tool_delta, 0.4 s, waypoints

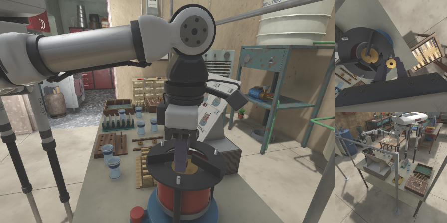R 29 202 272, 0 100 0, -16 0 -99, 24. Base. Camera 471, 1 35 94, 100 -2 0

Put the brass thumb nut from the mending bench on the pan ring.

R497500515500500500476 B500500500
